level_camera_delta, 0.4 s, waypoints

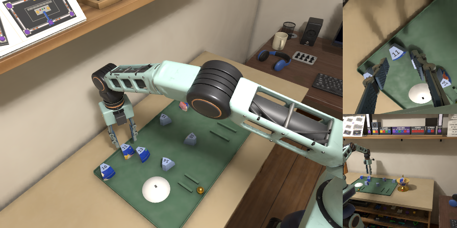R -193 695 555, 1 100 -1, 90 -1 44, 54. Base. Camera 791, -2 72 70, 100 3 0

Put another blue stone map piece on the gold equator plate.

R498549498500500501500 B500500500
